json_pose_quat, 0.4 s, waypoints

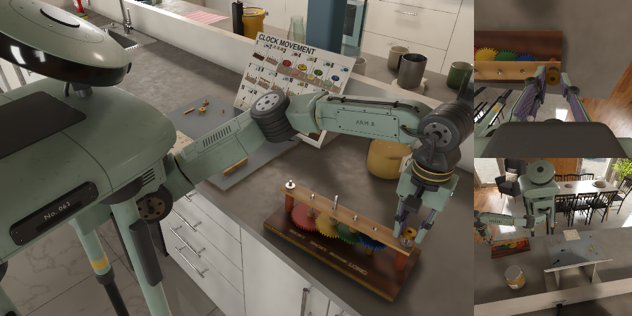R 478 -537 143, 0 0 -100, -1 -100 0, 25. Base. Camera -116 -616 719, 59 54 -60, 65 -76 -5
{"arm": {"position": [0.478, -0.537, 0.143], "rotation": [0.000, -1.000, 0.005, -0.001], "gripper": 0.025}, "base": [0.000, 0.000, 0.000]}

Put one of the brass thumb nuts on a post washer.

{"arm": {"position": [0.479, -0.537, 0.134], "gripper": 0.016}}
